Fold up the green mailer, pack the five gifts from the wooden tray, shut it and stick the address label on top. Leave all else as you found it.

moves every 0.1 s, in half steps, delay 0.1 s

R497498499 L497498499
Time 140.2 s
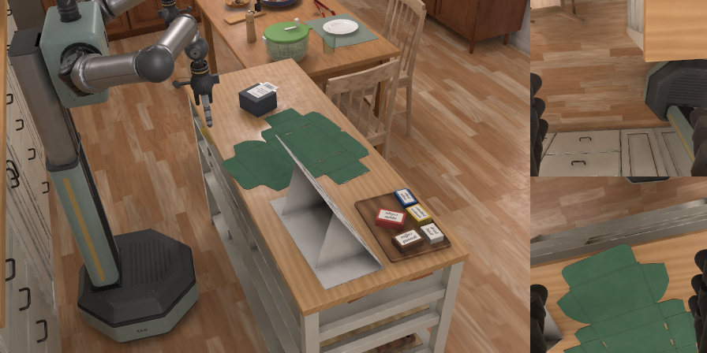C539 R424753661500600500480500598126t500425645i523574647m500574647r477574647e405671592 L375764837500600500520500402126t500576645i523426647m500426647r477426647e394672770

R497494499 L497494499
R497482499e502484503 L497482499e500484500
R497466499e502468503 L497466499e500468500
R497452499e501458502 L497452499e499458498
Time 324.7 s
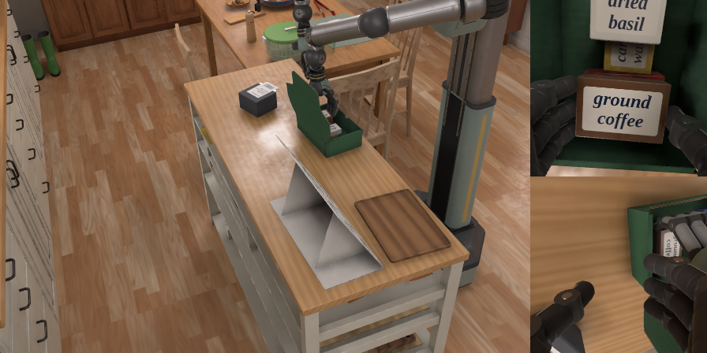C539 R519773749507592462535462414044t500469645i523530647m500530647r477530647e546675836 L526798713506599488409501459075t500549645i523456647m500456647r477456647e569692677

hold
L503494498i500499500m500499500r500499500
L503488498t500501500i500499500m500499500r500499500
L505472497t500503500i500497500m500497500r500497500
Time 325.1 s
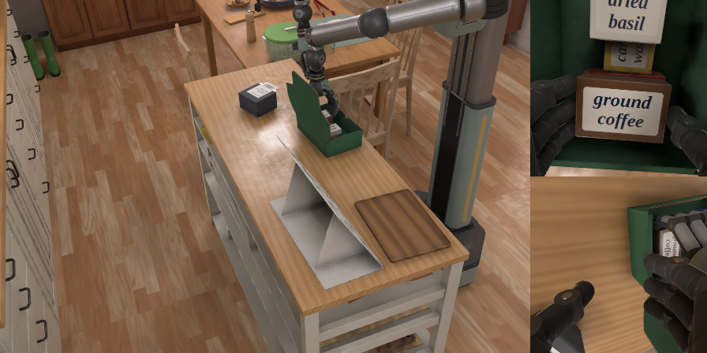C539 R519773749507592462535462414044t500469645i523530647m500530647r477530647e546675836 L526798713506599488409501459078t500551645i523455647m500455647r477455647e569692677

L506454491501500502500t500507500i500492500m500492500r500492500
L514436480509500504500i500492500m500492500r500492500
L522424470516500507500t500503500e495432403
L521432466516500507500
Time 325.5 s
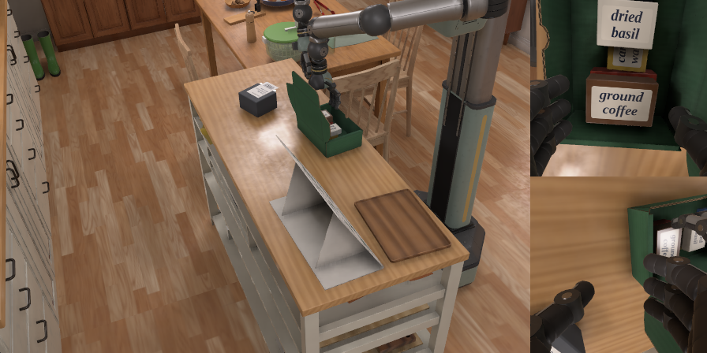C539 R519773749507592462535462414044t500469645i523530647m500530647r477530647e546675836 L527787711504600492409500459091t500556645i523448647m500448647r477448647e568686668

L517452471514500503500t500499500
L509476485508500502500i500499500
hold
hold
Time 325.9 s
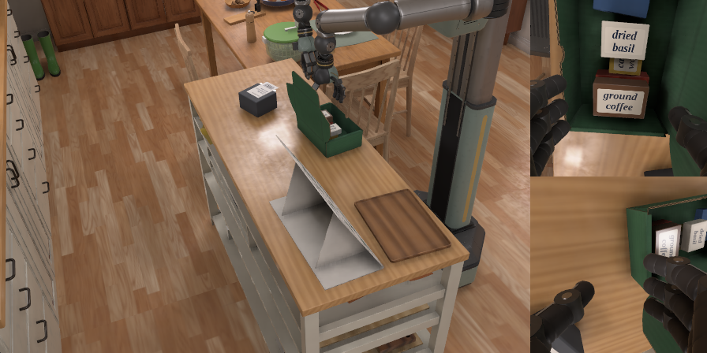C539 R519773748507592462535462414044t500469645i523530647m500530647r477530647e546675836 L530778706500600500409500459091t500555645i523447647m500447647r477447647e569676652

hold
L503498498
hold
L504498495
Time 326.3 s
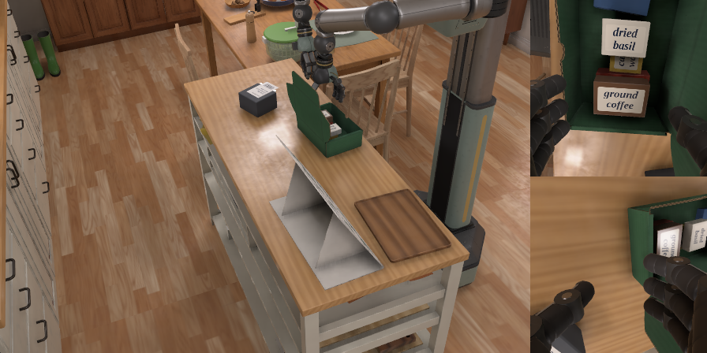C539 R519773749507592462535462414044t500469645i523530647m500530647r477530647e546675836 L530779706501600500409501459091t500555645i523446647m500447647r477447647e569676652

L504498495
hold
L503498498
hold
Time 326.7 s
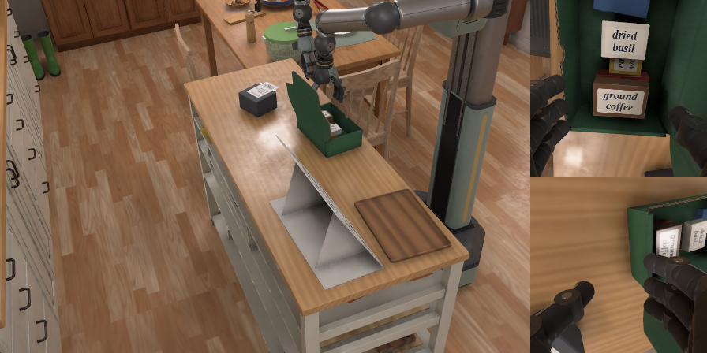C539 R519773749507592462535462414044t500469645i523530647m500530647r477530647e546675836 L530779706501600500409501459091t500555645i523446647m500447647r477447647e569676651

hold
R494486494503480505500 L508486479t500497500i500502500m500502500r500502500
R484474489506458510500 L512472455t500494500i500506500m500505500r500505500
R478468483510448513500 L519458427t500490500i500509500m500509500r500509500
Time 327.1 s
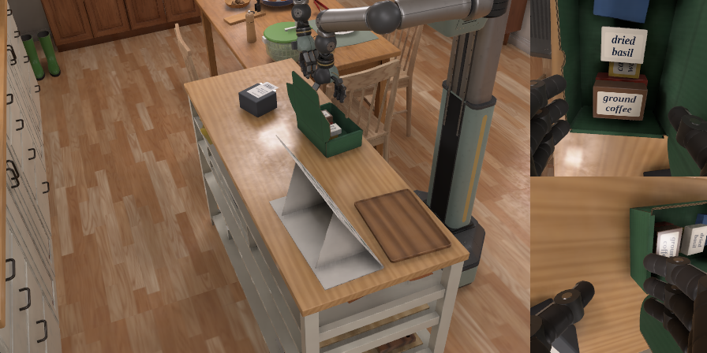C539 R517770748509593466550466420044t500469645i523530647m500530647r477530647e544673832 L531776701500600500409500459088t500553645i523448647m500448647r477448647e571674646

R479466480511446514500 L525448407498500501500t500490500i500511500m500511500r500511500e530438426
R478464479509444515500e467466443 L532440394t500492500i500511500m500511500r500511500e539428425
R479466480510442513500e470462439 L533436393t500494500i500512500m500511500r500511500e548442417
R479470478511444514500e470466432 L524440397t500495500i500512500m500512500r500512500
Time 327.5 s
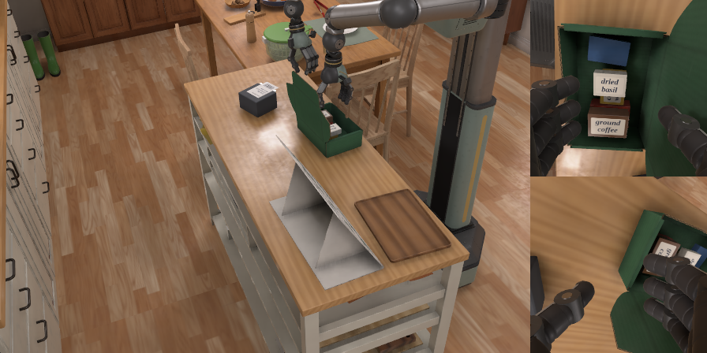C539 R511763744512597477582478447044t500469645i523530647m500530647r477530647e537666821 L536763679499600499409499459066t500544645i523461647m500461647r477461647e580661628

R480476475511444514500e473468430 L508448397498500501500t500494500i500505500m500505500r500505500
R475476466508444514500 L472462400t500492500i500505500m500505500r500505500
R472478458509444515500 L444480408497500499500t500490500i500503500m500503500r500503500
R469484453511444514500 L450502437t500498499m500503499
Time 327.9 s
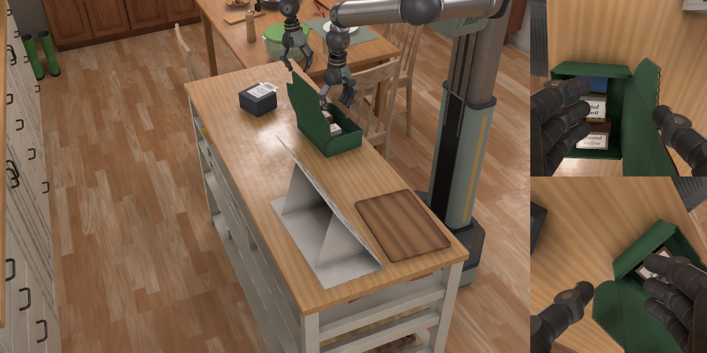C539 R506759738509599487597489480044t500469645i523530647m500530647r477530647e534661810 L533755660499600499409498459053t500538645i523468647m500467647r477467647e587656618

R465486451511444514500 L471516468t500499500m500502500
R469486449509442515500 L491514489498500501500t500498500m500501500
R474488450508444514500 L502504499t500497500i500502500m500501500r500502500
R482500462507456512500 Lt500492499i500504499m500503499r500504499
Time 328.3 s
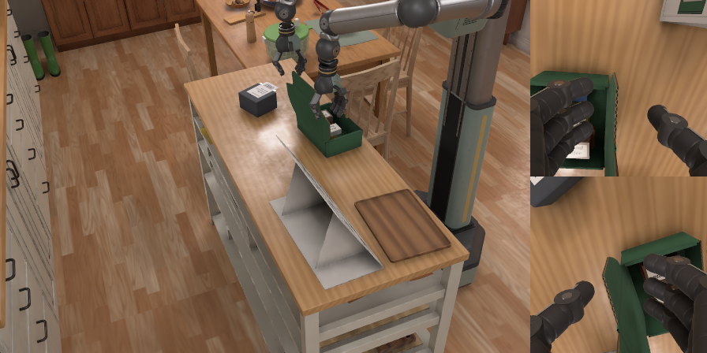C539 R497756726501600498596500528044t500469645i523530647m500530647r477530647e530654788 L527758653499600498409498459047t500535645i523470647m500470647r477469647e586658619

R488516477505472509500e499498452 Lt500498500i500500499m500501500r500501500
R494514490502486503500 Lt500499500i500499500
R499504498 Lm500499500
Lm500499500r500499500
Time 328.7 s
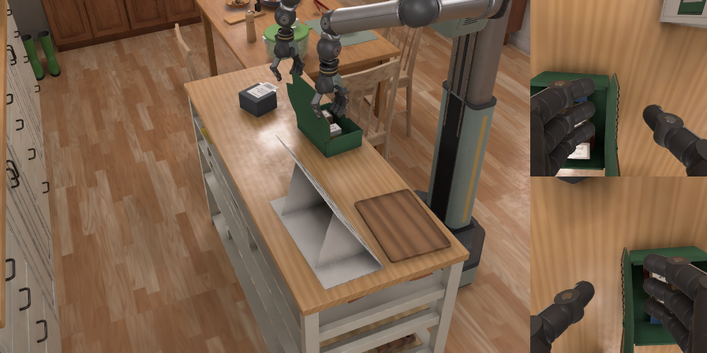C539 R495758723498600501591502541044t500469645i523530647m500530647r477530647e530654782 L527758653499600498409498459043t500532645i523471646m500471647r477471647e586658619

hold
hold
hold
L504498502
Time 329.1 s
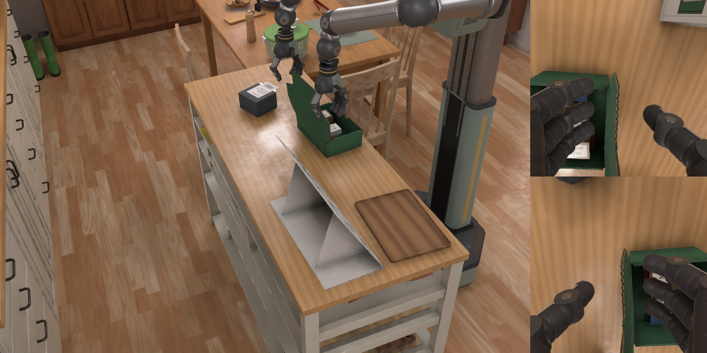C539 R495758723497600501591502541044t500469645i523530647m500530647r477530647e530654782 L527758653499600498409498459044t500532645i523470647m500470646r477470647e586658619

R504498500 L502498503
hold
hold
hold
R505524501t500503500i500496500m500496500r500496500 L504526500t500497500i500504500m500503500r500504500
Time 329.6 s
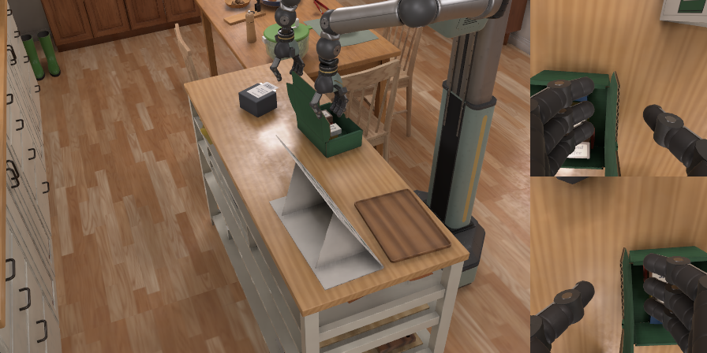C539 R495758723498600501591502541044t500469645i523530647m500530647r477530647e530654782 L527758654499600498409498459044t500532645i523470647m500470646r477470647e586658619

R508548502t500505500i500495500m500495500r500495500 L505550497502500499500t500495500i500505500m500505500r500505500
R505546501i500495500m500495500r500495500 L505548497i500505500r500505500
R503528501500500500500t500505500i500495500m500495500r500495500 L503530501t500495500i500505500m500505500r500505500
R505514501t500505500i500495500m500495500r500495500 L504516502t500495500i500505500m500505500r500505500
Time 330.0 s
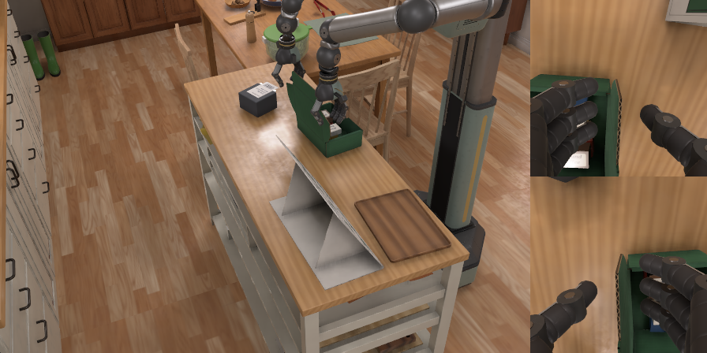C539 R496766723498600501591502541037t500472645i523526647m500526647r477526647e529658781 L527766653500600498409499459037t500528645i523474647m500474646r477474647e585662619

R505504501t500505500i500495500m500495500r500495500 Lt500495500i500505500r500505500
Rt500505500i500495500m500495500r500495500 L505500501t500495500i500505500m500505500r500505500
R502500499t500505500i500495500m500495500r500495500 L503502501t500495500i500505500m500504500r500505500
Rt500505500i500495500m500495500r500495500 L503504501t500495500i500505500m500504500r500505500
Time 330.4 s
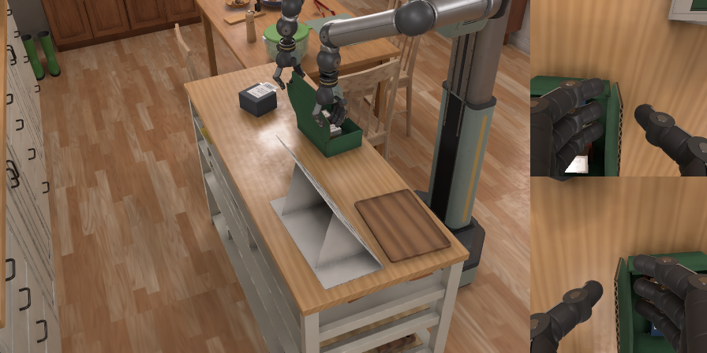C539 R497768723498600501591502541026t500477645i523521647m500521647r477521647e529660781 L527768654499600498409499459026t500523645i523480647m500479646r477480647e585664619

R503502501501502497500t500505500i500495500m500495500r500495500 L503504501499498498500t500495500i500505500m500505500r500505500
R509500504503520493500t500505500i500494500m500495500r500495500 L509500506500480493500t500496500i500505500r500505500
R516498504505540490500t500505500i500494500m500495500r500495500 L514498512504458488500t500496500i500505500m500505500r500506500
R524496504508552486500t500505500i500494500m500495500r500495500 L518498515508448486500t500496500i500505500m500505500r500506500
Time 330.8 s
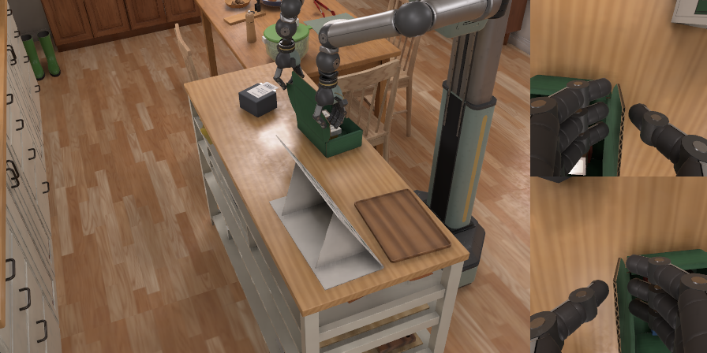C539 R497769723500600502594499535015t500483645i523515647m500515647r477515647e529661780 L528769654502600498412501453016t500518645i523485647m500484646r477485647e584665620

R525496503507558484500t500505500i500494500m500495500r500495500 L518496515508444486500t500495500i500505500m500505500r500506500e494516506
R525496503504558484500t500499500i500494500m500495500r500495500 L517498516511442487500t500501500i500505500m500505500r500506500e498514504
R527498502501558483500t500499500i500494500m500495500r500499500 L516498518512442488500t500501500i500505500m500505500r500501499e505508492
R528498499499558482500m500495500 L515498521514442489500i500505500m500505500e510510482
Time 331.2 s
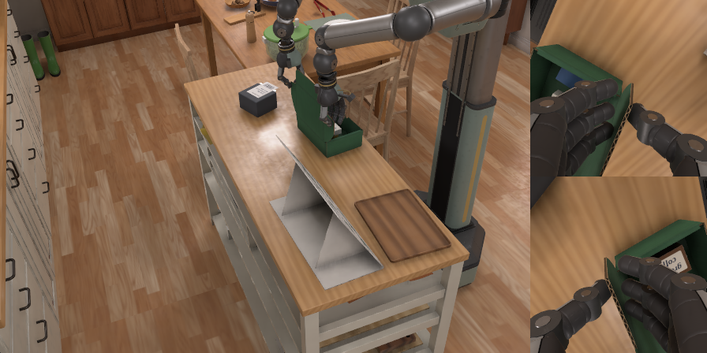C539 R502768724515599503598486488007t500484646i523507647m500509647r477511647e528666780 L532769658512599510444515419009t500517645i523491647m500490647r477490648e584668619

R528500497497560483500t500508498i500499499m500499499r500497499 L515498521515440491500m500505500
R525500494493560485500t500513496i500498498m500498498r500494498 L512498523516440495500t500495498i500501499m500500499r500506498
R524502490491558485500t500516494i500497498m500497498r500492497 L511500522517442497500t500490497i500502498m500501499r500508498
R523500488487558487500i500497498 L509500523519442500500t500486495i500503498m500502498r500509498
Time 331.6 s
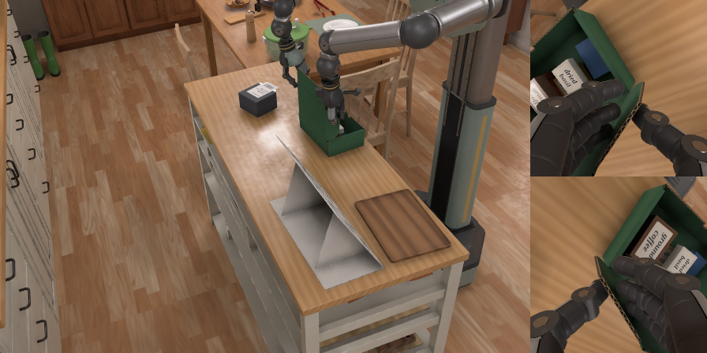C539 R508768723525596490581474447002t500486645i523504646m500505645r477511647e528672790 L534769663510596526486527405007t500519646i523495646m500494646r477490647e591674611

R522498489486560488500m500497499r500493497 L506498522520440502500r500507498
R520498490484560489500t500509496i500498499m500496498 L504498521519440505500i500503499r500506498
R519500489483558492500m500495498e520534572 L505500523517442508500m500502499r500507497
R523504491478550499500i500497499r500495498e528534581 L510504524515448517500m500503499
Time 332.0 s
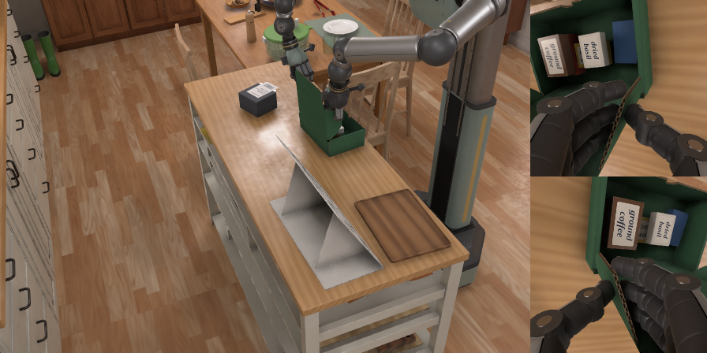C539 R511768720525592471552462424000t500489644i523503645m500506646r477508646e530678802 L535769667496592538522538410001t500513644i523498645m500495645r477493647e600681603

R530510496472540512500t500508497e537538592 L520508525509460527500
R542522507469524530500 L536520525497478542500i500504498r500505498
R553534517469508545500i500494497m500494497 L549532526487494552500m500504499
R549542519473498552500 L549540522481500554500t500493498i500506497m500504498r500504499
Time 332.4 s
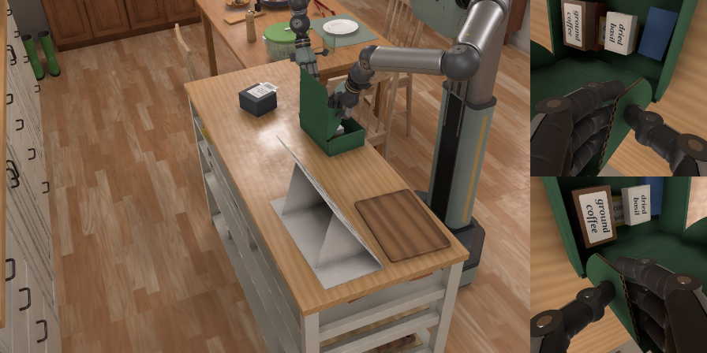C539 R517770719505586449533451419000t500489644i523505646m500506646r477507646e539685823 L538771672465586538538550422000t500513643i523496646m500495645r477495646e615689594

R541548517477496551500 L542544519480504552500
R531548512480496547500t500507498i500492496r500497499 L533544515479504546500
R527546509482496544500 L527542509478504541500e568586512
R524542509485496540500 L523540507479506539500i500507497m500505498r500502499e570594523
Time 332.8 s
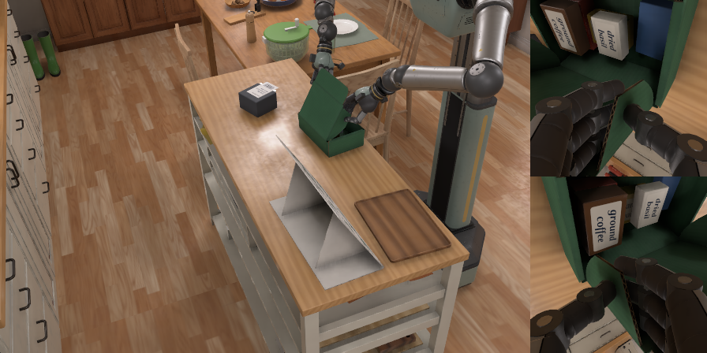C539 R526779723474570434553453430000t500489643i523506646m500506646r477507646e554697840 L547780677433570525517548414000t500513644i523496646m500495645r477496646e634707592

R524546509486494542500 L523544507478506541500e561596535
R521550511486494546500 L519548505478504544500e541590545
R515542509490496537500 L514540501480504533500
R509522504 L507520500487502517500
